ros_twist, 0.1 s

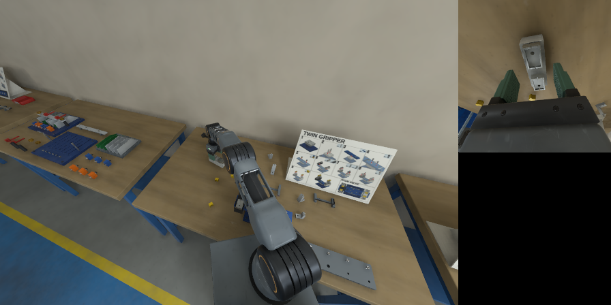R 673 122 74, 0 0 -100, 72 -69 0, 63. Base. Head -10 46. Camera 19 153 763, 68 -12 -72, -17 -98 0

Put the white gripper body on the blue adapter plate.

twist: {linear: {x: -0.010, y: -0.016, z: -0.060}, angular: {x: 0.00, y: 0.00, z: 0.00}}
gripper: {position: 0.063}
cmd_vel: {linear: {x: 0.000, y: 0.000}, angular: {z: 0.00}}
head: {pan: 0.00, tilt: 0.00}
